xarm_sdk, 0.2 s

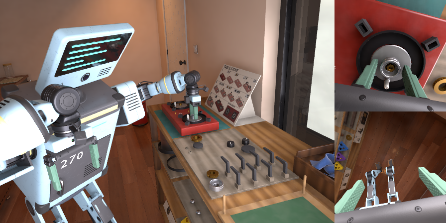R 352 -175 1110, 0 0 -100, 0 -100 0, 110. L 207 637 973, 0 0 -100, 79 -62 0, 50. Base. Camera 929 -491 1479, -59 74 -33, 79 60 -8
right.set_servo_cartesian([351.8, -175.0, 1109.9, -180.0, 0.0, 0.0])
right.set_gripper_position(850)
left.set_servo_cartesian([207.4, 637.4, 973.0, -179.9, 0.3, 51.8])
left.set_gripper_position(387)
base.move(0.0, 0.0, 0.0)

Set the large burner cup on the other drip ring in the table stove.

right.set_servo_cartesian([351.6, -175.1, 1109.8, -180.0, 0.0, 0.0])
left.set_servo_cartesian([208.6, 636.7, 988.0, -179.9, 0.2, 51.8])
